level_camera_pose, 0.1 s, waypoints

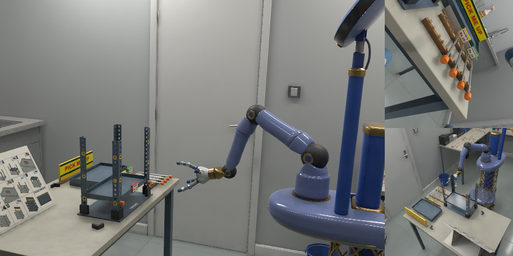R -27 674 2008, -92 28 29, 13 -48 87, 142, tips 0 -82 146, 71 41 147, -71 41 146. Base. Camera 738, 1 20 98, 100 -3 0
R493669752408528529513452587142t500500500i500500500m500500500 B500500500

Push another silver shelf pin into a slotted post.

R491670753409529529512451586122t500514500i489494500m512493500
